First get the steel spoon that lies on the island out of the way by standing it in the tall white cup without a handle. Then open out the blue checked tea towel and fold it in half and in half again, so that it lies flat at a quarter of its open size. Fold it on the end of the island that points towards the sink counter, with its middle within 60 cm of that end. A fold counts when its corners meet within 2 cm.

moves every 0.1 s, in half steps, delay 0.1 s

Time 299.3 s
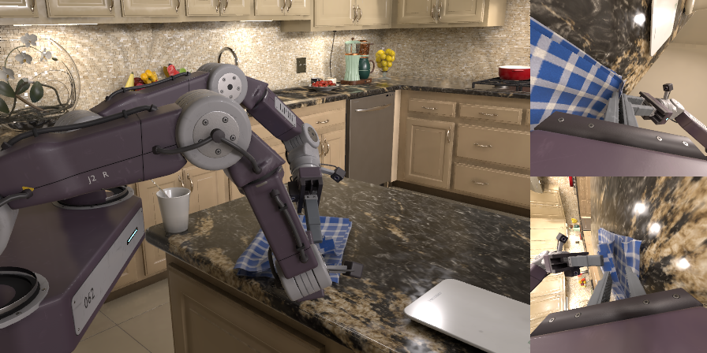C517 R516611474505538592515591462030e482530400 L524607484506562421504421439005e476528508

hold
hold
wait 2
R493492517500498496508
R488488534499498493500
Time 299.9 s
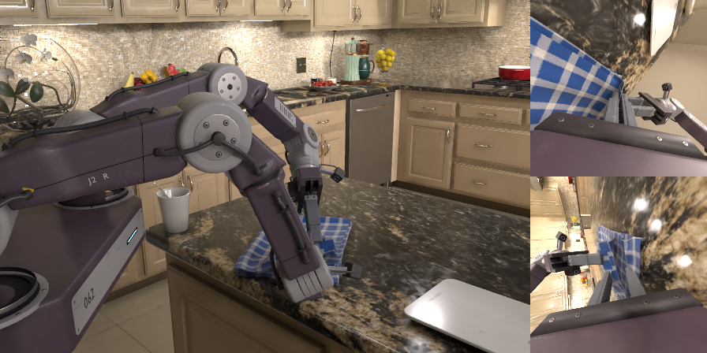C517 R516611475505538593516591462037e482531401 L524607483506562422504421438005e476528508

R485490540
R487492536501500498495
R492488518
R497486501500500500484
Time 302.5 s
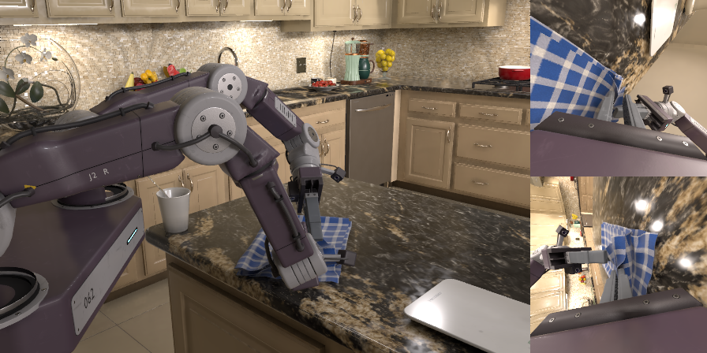C517 R515610480505538592519590462003e480529404 L524607483506562421505421439020e476529508

L496476516
L491460532504500500540
R499502497499506502500 L467470527527500501540
R499504493499510502500 L437488515551502503517
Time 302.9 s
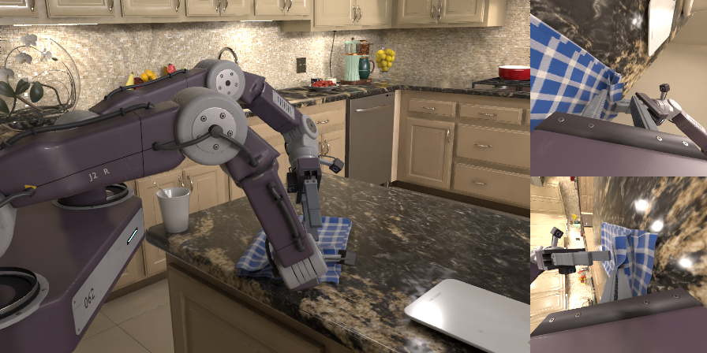C517 R515610480506538592518590461003e480529404 L521602489505567426505426433060e473521508

R499504490497512501500 L415496508565504502500
R499506490496514503500 L410496510571504503540
R499508490495514504500 L419508514568504506539
R499510493495514502500 L437524518559504505500
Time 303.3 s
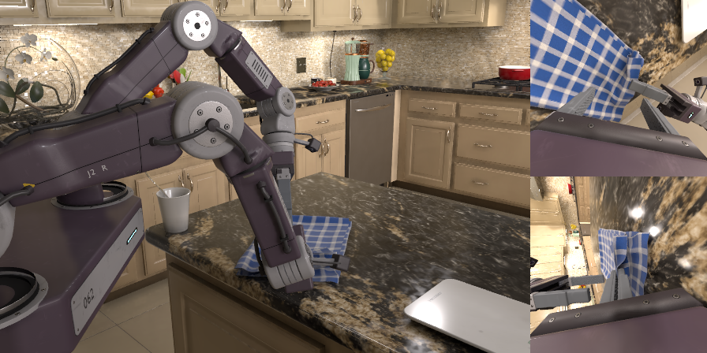C517 R515612479514540590512590458003e479527405 L504603491503594466505465406105e461495493

R501510494495514502500 L451534518553504504500
R502508492496514503500 L454536518551504503500
R499504493496510503500 L466546511537502503500
L486562501
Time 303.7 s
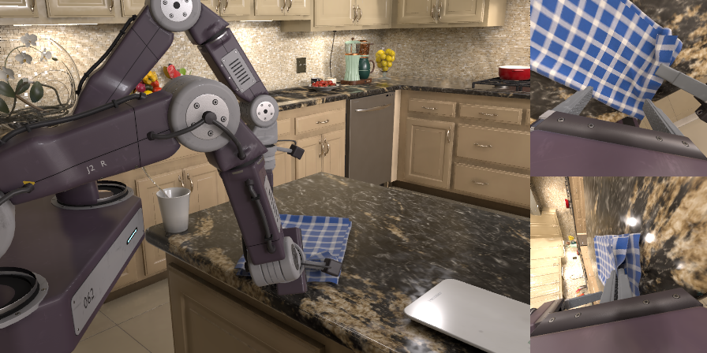C517 R515613477521544587507589454003e478525406 L495611495500600498504498400105e460491484

L495558497
R500500500 L498536499
L498514499
hold
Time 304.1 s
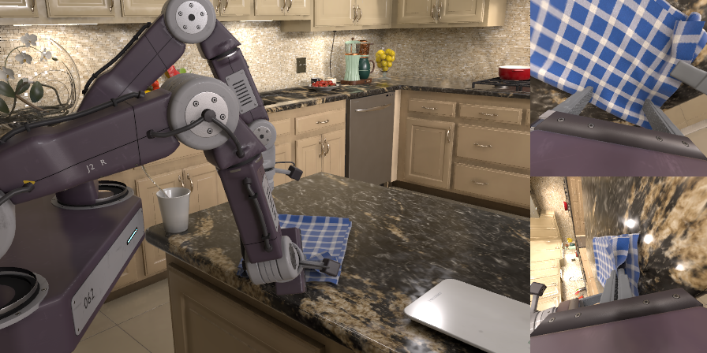C517 R515614477521544587507588454003e478525407 L495619495500600500504500400105e465496485

hold
hold
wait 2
R498496499501502503510
R497492501503502504505
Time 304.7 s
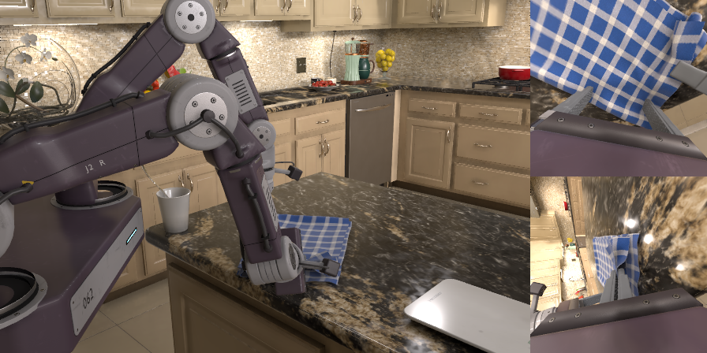C517 R515614477521544587506588454003e478525407 L495619495500600500504500400105e465496485

R497494501503502504500
R498498499501502503500
R498498499500502504500
R501498498502502505500
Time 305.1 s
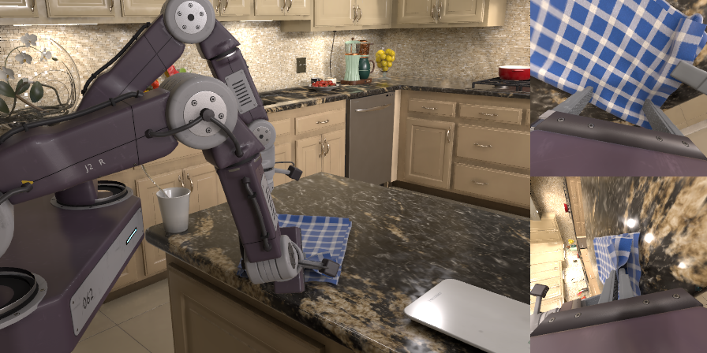C517 R515613478522544587503589455005e477525407 L495619495500600500504500400105e465496485

R507498499502504505500
R514498499502504505500
R519498499502502505500
R522498498502502505500
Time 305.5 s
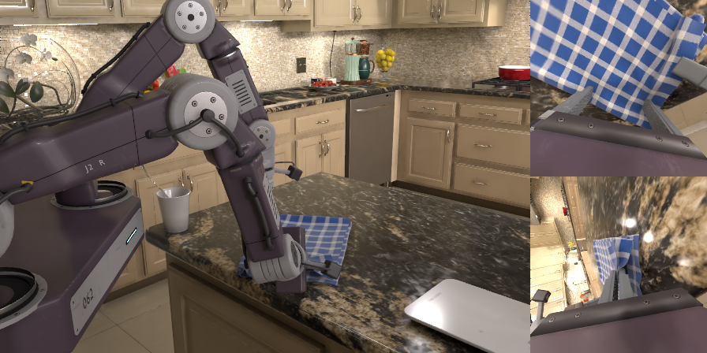C517 R518613478522544587498589455005e478526406 L495619495500600500504500400105e465496485

R521498500
R517498498
R510498499
hold
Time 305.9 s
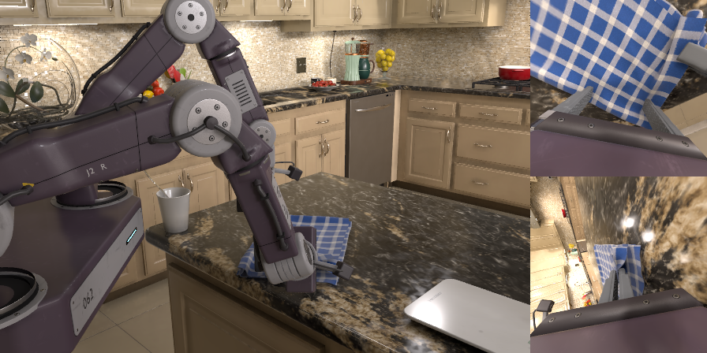C517 R522613478521544587496590456005e479528405 L495619495500600500504500400105e465496485

hold
hold
R509498500
R518498501
R522498501
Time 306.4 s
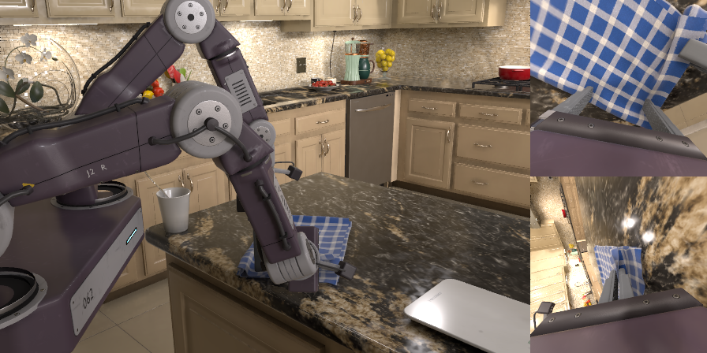C517 R524613478522544587496590456005e479529405 L495619495500600500504500400105e465496485

R520498502
R513498501
R507498499500500500495
R501502498
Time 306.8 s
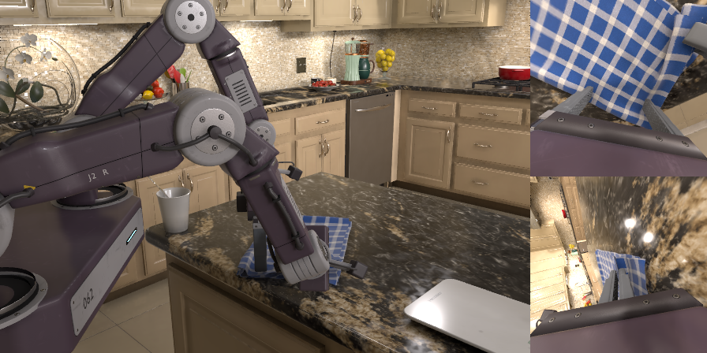C517 R527613478521544587496590456005e480530404 L495619495500600500504500400105e465496485

R499504497
hold
hold
hold
